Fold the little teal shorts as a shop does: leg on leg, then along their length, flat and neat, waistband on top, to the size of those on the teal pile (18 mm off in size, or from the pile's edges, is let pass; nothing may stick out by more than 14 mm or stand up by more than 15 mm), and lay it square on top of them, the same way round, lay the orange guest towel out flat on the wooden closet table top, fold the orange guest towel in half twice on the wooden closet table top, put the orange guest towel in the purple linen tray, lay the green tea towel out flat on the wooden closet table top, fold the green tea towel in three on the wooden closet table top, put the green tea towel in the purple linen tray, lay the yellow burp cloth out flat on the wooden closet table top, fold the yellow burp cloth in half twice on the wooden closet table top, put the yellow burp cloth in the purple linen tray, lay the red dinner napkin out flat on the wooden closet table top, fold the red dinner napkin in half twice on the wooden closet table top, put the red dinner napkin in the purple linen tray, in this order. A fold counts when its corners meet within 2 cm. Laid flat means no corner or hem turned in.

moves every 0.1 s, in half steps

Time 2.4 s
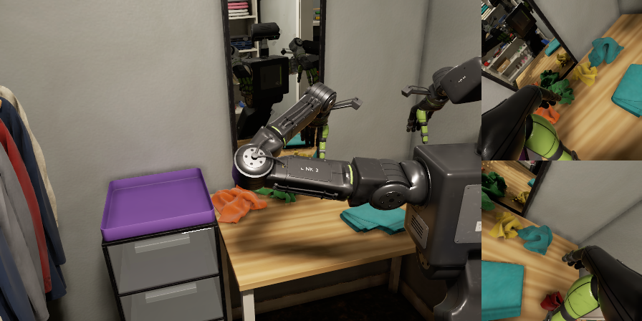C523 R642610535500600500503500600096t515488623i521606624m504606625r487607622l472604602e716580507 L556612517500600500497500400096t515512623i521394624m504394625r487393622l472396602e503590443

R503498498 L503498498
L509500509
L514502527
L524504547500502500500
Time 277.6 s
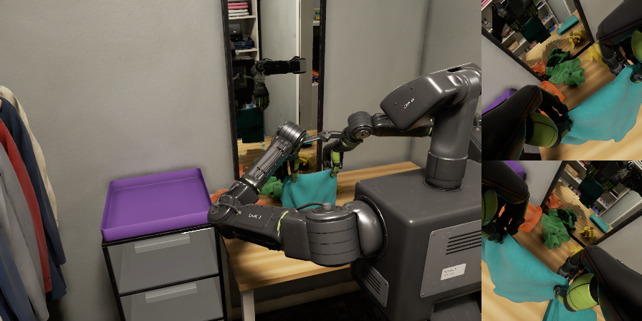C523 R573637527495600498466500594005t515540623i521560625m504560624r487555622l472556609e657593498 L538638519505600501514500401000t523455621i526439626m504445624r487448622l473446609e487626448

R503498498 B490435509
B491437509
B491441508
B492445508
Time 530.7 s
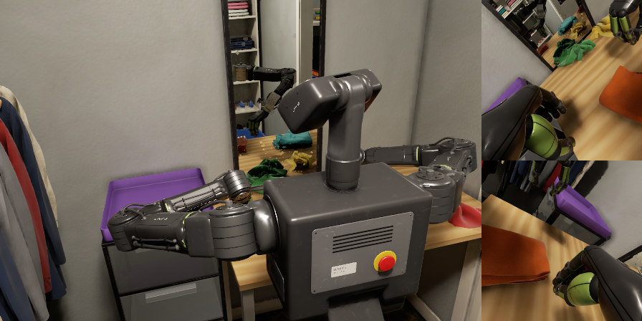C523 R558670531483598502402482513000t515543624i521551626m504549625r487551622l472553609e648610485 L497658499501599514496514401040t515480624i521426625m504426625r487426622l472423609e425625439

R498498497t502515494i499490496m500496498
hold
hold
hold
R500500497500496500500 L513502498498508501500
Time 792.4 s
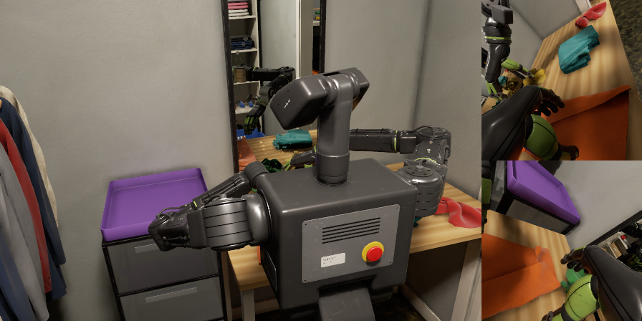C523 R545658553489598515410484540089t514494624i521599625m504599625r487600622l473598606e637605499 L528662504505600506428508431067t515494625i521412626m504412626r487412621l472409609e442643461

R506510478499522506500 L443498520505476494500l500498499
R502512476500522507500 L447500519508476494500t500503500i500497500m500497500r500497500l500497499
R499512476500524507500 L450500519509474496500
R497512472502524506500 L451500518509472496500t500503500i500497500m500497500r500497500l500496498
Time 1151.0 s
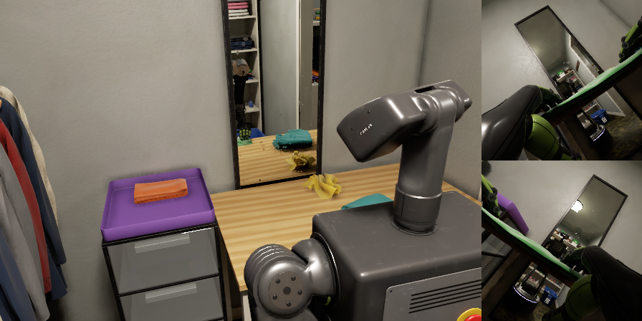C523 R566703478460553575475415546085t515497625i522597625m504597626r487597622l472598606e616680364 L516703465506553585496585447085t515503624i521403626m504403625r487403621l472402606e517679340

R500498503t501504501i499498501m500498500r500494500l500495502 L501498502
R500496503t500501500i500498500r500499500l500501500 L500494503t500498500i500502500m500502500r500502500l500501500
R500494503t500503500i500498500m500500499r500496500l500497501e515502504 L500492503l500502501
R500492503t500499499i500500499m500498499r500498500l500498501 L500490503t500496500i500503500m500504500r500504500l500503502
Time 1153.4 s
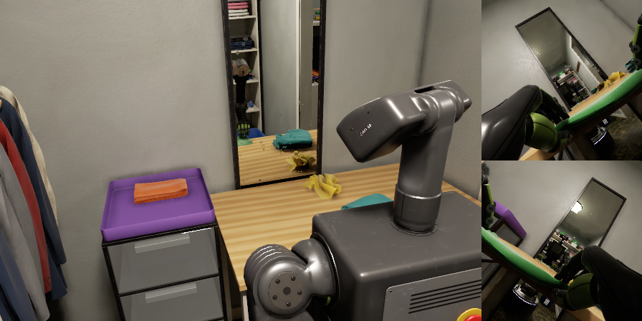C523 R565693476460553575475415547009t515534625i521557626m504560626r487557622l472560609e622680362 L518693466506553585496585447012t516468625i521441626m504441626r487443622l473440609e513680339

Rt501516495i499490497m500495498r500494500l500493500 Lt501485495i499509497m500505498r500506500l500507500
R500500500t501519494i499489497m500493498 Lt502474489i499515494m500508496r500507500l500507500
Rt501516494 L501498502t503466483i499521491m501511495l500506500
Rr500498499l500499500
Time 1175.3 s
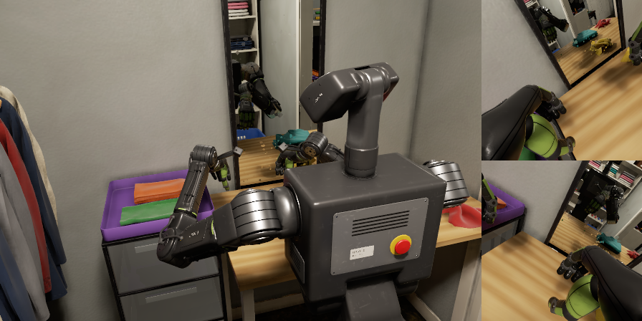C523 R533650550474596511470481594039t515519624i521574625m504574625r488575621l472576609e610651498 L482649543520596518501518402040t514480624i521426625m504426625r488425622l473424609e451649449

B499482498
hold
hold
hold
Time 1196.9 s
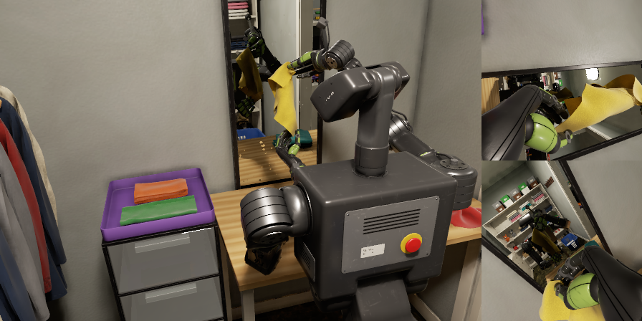C523 R541553563417534545547500588000t515544622i521557625m504556624r488552621l472554609e612600514 L541612561537433564587500450015t515468624i521437625m504437625r488437622l472435609e507667460

Lt500497500i500505500m500504500r500505500l500506500
hold
Lt500497500i500504500m500505500r500505500
Lt500497499i500502499m500501500r500502500
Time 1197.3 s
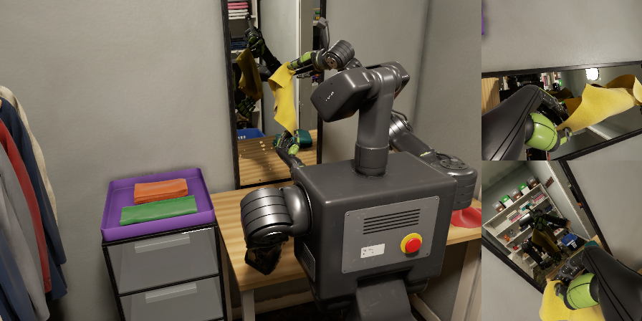C523 R541553563417534545547500588000t515544622i521557625m504556624r488552621l472554609e612600514 L541612561537433564587500450008t516465624i521442625m504441625r488442622l472440609e507667460

Lt501489497i500506498m500502499
Lt500498500i500502500m500501500
Lt501491497i500505498m500503499r500505500l500505500
Lt502480491i499512495m500506497
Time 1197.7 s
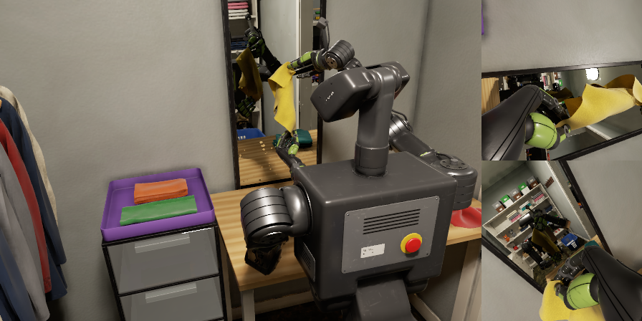C523 R541553563417534545547500588000t515544622i521557625m504556624r488552621l472554609e612600514 L541612561537433564587500450001t516460623i521445625m504443625r488443622l472441609e507667460

Lt503471484i499517492m501509496r500505500l500505500
Lt503472485i499517493
hold
Lt504476487m500506498r500501500
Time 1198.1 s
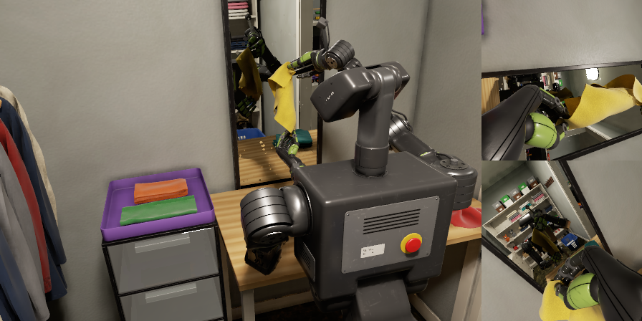C523 R541553563417534545547500588000t515544622i521557625m504556624r488552621l472554609e612600514 L541612561537433564587500450000t515455621i524446625m505446623r488448622l472446609e507667460

Lt504475487i496517493r500501500l500501500
hold
Lm500508497r500501500l500501500
Lt504476487r500502500l500502500
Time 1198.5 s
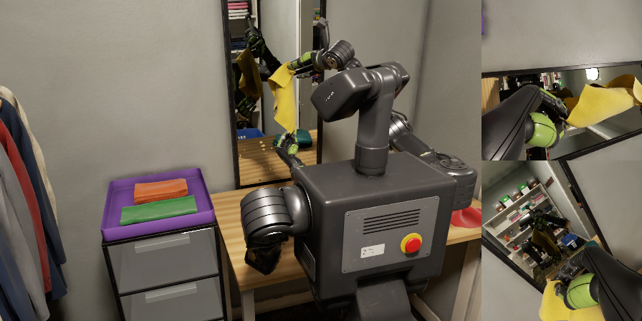C523 R541553563417534545547500588000t515544622i521557625m504556624r488552621l472554609e612600514 L541612561537433564587500450000t515453621i527450624m504445624r488449622l472447610e507667460

hold
Lm501510496
hold
hold
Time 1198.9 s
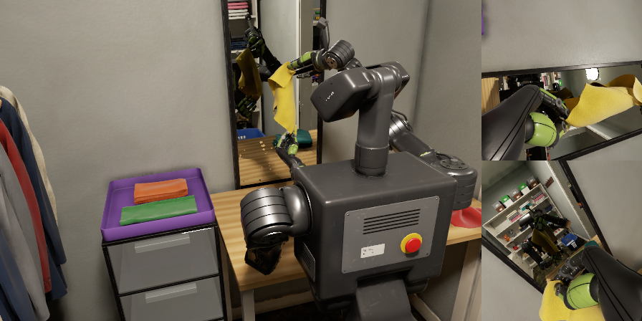C523 R541553563417534545547500588000t515544622i521557625m504556624r488552621l472554609e612600514 L541612561537433564587500450000t515452621i527450624m504444625r488451622l472449610e507667460

hold
hold
hold
hold
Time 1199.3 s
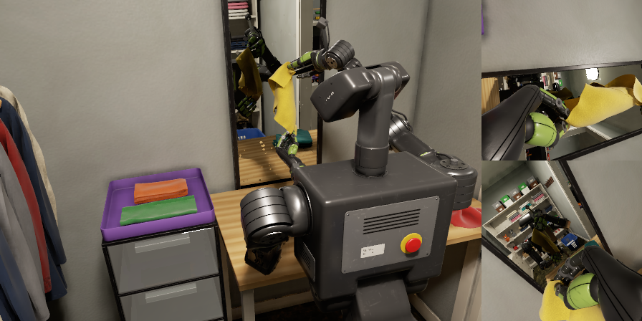C523 R541553563417534545547500588000t515544622i521557625m504556624r488552621l472554609e612600514 L541612561537433564587500450000t515452621i527450624m504444625r488451622l472449610e507667460

hold
hold
hold
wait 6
R499498496 L494486485506500505500e475494506
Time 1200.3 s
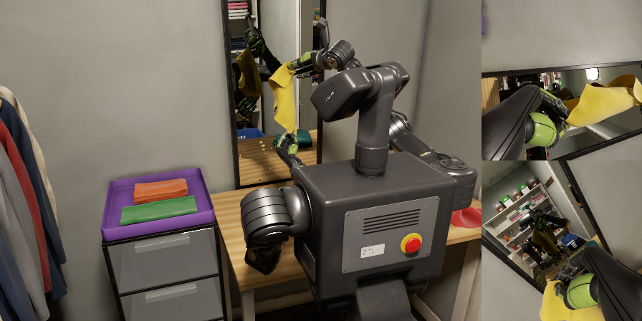C523 R541553563417534545547500588000t515544622i521557625m504556624r488552621l472554609e612600514 L541612561538433564587501450000t515452621i527450624m504444625r488451622l472449610e507667460

R501498494 L490472470513502511500e449490508
R502500496 L485458456519504516500e437492502
R502502496 L482452449523506521500e435494496
R504504495 L484452445524506522500e435490496
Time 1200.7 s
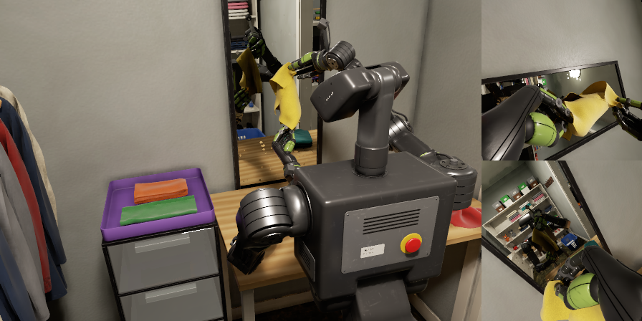C523 R541554563417534545547500588000t515544622i521557625m504556624r488552621l472554609e612600514 L539603551548430553584519449000t515452621i527450624m504444625r488451622l472449610e495666460

R505504496 L487454448525506521500
R506504498 L490462453527506523500
R506504498 L493470460527506523500r500501500e450480499
R508504497 L495480466523504525500e454482499
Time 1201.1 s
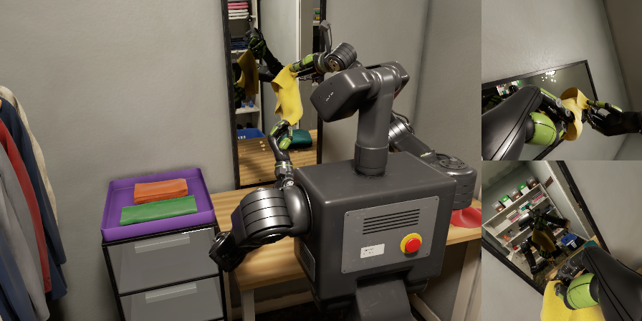C523 R543555563417534545547500588000t515544622i521557625m504556624r488552621l472554609e614602514 L537596542562431538577542451000t514451620i527450624m504444626r488451622l472449610e483662459

R509504496 L498490470517500527500e452480495
R510506497501498502500 L502496472511498529500l500501500
R510506497 L507496472508496531500m500512495
R512508499501498502500 L513500473508494534500
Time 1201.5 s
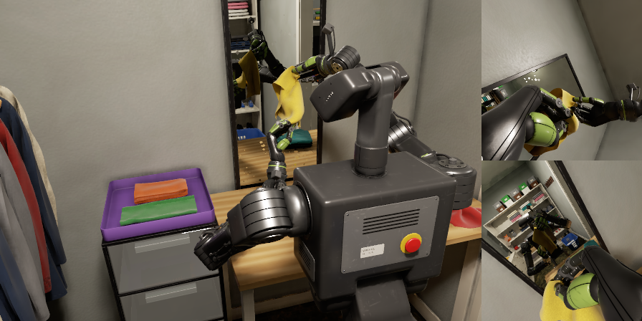C523 R545557563416533544547500588000t515544622i521557625m504556624r488552621l472554609e616604514 L539596536575444535566561457000t514451620i527450624m504444626r488452622l472450610e473659458

R512508499501498502500 L517500475506492535500
R512510499501498502500 L516502478505492534500
R513510498501498502500 L516504478506494532500
R514512499501498502500 L514504482506494532500i493513494
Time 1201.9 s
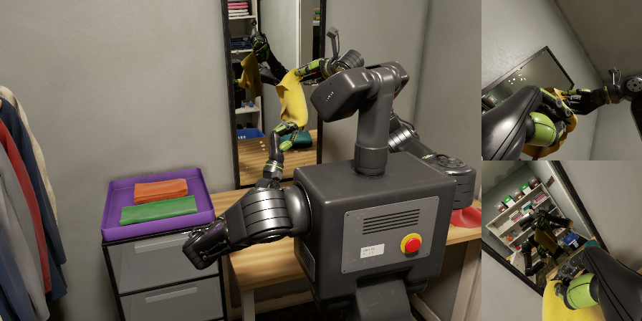C523 R547559563415532543545500589000t515544622i521557625m504556624r488552621l472554609e619607514 L542598532585463537551578463000t514451620i527450624m503444626r488452622l472450610e466655455

R513514501501498502500 L511502487505492534500
R514514502500498503500 L506502491502490533500t505478487
R514516502500498503500 L501504494500488530500
R514518505502496503500 L498504504496484528500
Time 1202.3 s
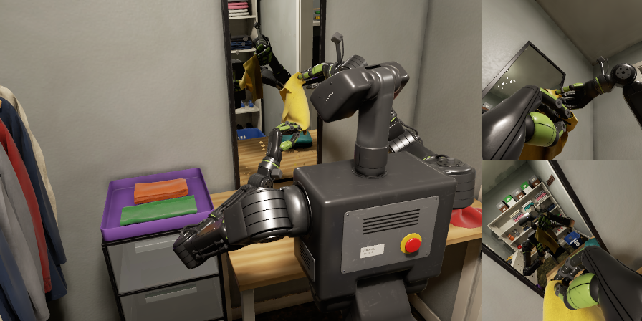C523 R550563564414530542544500590000t515544622i521557625m504556624r488552621l472554609e622612513 L543600531588483544534588466000t514451620i527451624m503444626r488452622l472450610e460652453

R517522510e524524495 L494506512493480528500
R518524514501498502500e525524494 L487506517492480526500e514526485
R516526518501496502500 L483504520492480526500t505477488
R515526521502496503500 L481502521494480526500
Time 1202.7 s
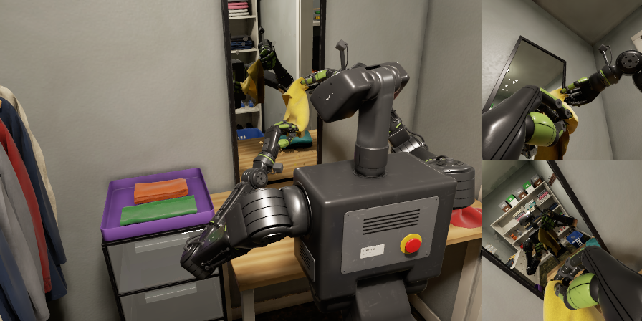C523 R553569568413528540541500591000t515544622i521557625m504556624r488552621l472554609e626617512 L540602536582503557521591465000t514450620i527451624m503444626r488452622l472450610e464659449

R517530523501498504500 L478506524493480528500
R518530521501498504500 L475506523492480526500t505478487
R514530519502496503500 L474502522492478526500i493513494m502513494r500501500l500501500
R510528517 L474496519493478528500t506478487i493512494
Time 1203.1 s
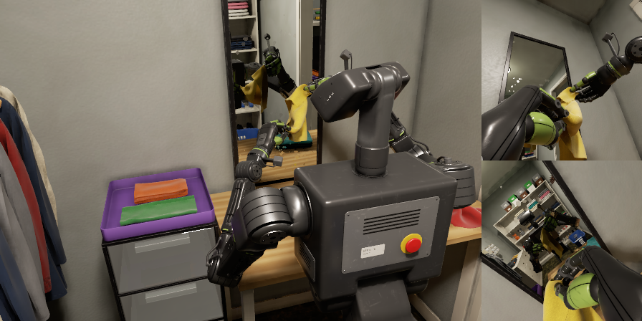C523 R556576573411526538539500592000t515544622i521557625m504556624r488552621l472554609e630624510 L534604542570522568509592462000t511449620i521450625m503442627r488452622l472450610e480668449

R511528515501498502500 L473490517493478528500i495514493
R509528513502498503500 L473486514492480526500t509479488i501517492
R508528514501496504500 L473482514492480526500
R509528516501496504500 L472480516493480528500
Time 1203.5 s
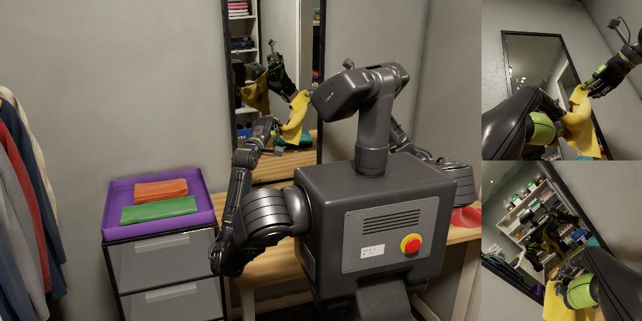C523 R558582576410523536537501593000t515544622i521557625m504556624r488552621l472554609e632629508 L528602546553538576497590457000t510448619i521449625m503441628r488453622l472451610e482665455

R509528516 L472478516493480528500
R509528516502498503500 L471474514493478528500
R506528515502496503500 L471472511494480526500
R507524512e511512492 L476474508495484521500
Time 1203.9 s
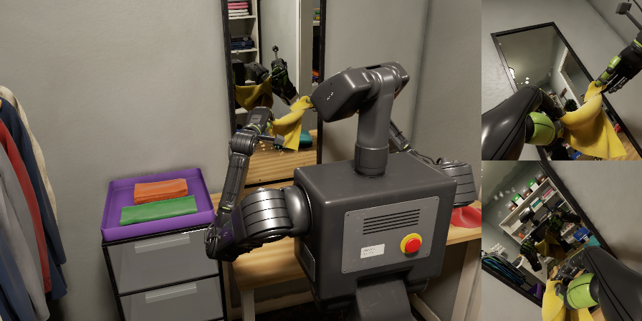C523 R560589580408521534535500594000t515544622i521557625m504556624r488552621l472554609e634634505 L521598550533550580486586451000t510448619i520449625m503441628r488453622l472451610e479658463

R505514506 L482480506496488515500
R501506502 L491488501
L496494498500498503500
R499498498
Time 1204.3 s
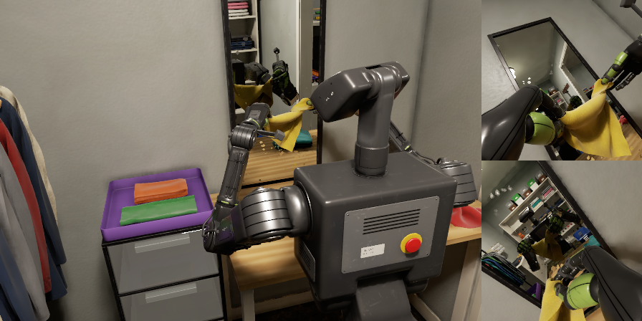C523 R560590581408521534535500594000t515544622i521557625m504556624r488552621l472554609e636635505 L519596550527553580483585449000t510448619i520449625m503441628r488453622l472451610e478654465

hold
hold
hold
R499496496
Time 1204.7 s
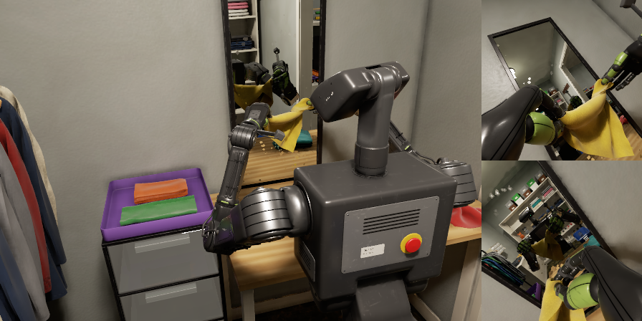C523 R560590581408521534535500594000t515544622i521557625m504556624r488552621l472554609e636635505 L519596550527553580483585449000t510448619i520449625m503441628r488453622l472451610e478654465

hold
hold
hold
hold
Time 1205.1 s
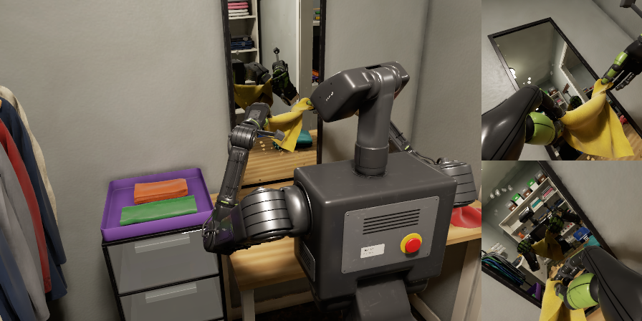C523 R560590581408521534535500594000t515544622i521557625m504556624r488552621l472554609e636635505 L519596550527553580483585449000t510448619i520449625m503441628r488453622l472451610e478654465

hold
hold
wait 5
Rt501506498i499494498m500499500r500502500l500502500
Rt500497501i500499500m500501501r500505500l500505500
